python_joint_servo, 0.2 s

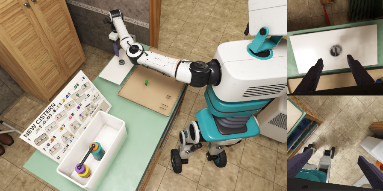R joints 122 48 -84 115 123 -107 73, 336 -190 1179, 0 0 -100, 0 -100 0, 128. L joints 77 55 -63 45 -107 96 44, 523 574 955, -1 0 -100, 84 -54 0, 66. Torso joints 397. Base. Camera -445 534 1849, 55 -7 -83, -12 -99 0
right.servo_j([2.127, 0.837, -1.461, 2.008, 2.150, -1.862, 1.279])
right.gripper.move(0.128)
left.servo_j([1.347, 0.967, -1.100, 0.779, -1.865, 1.682, 0.763])
left.gripper.move(0.066)
torso.move(0.397)
base.move(0.000, 0.000, 0.000)

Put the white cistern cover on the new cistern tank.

left.servo_j([1.316, 0.968, -1.099, 0.781, -1.857, 1.651, 0.764])
